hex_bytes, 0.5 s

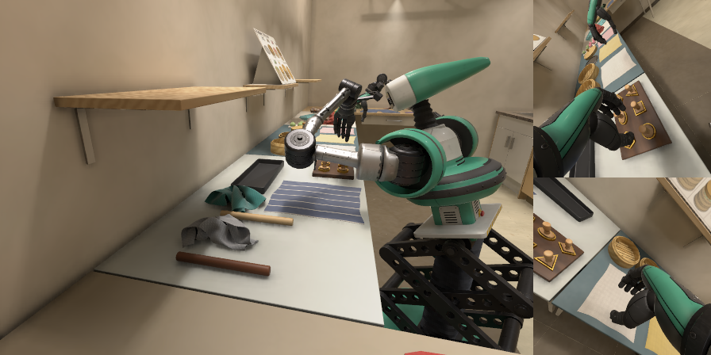R 462 213 1533, -1 100 0, -98 -1 20, 47, tips 15 16 125, 21 78 125, 4 78 125, -12 78 122, -28 80 109. L 325 237 1185, -1 100 2, -17 1 -99, 44, tips 15 -17 125, 21 -77 125, 4 -76 125, -13 -76 122, -27 -78 109. Base. Camera 406, 0 33 94, 100 0 0

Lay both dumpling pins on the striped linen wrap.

7FC7FD80280080080082A8008008008008008008008008008008008008008008008017FC8018008008008AD8008008008008008008008008008008008008008008007289D7941
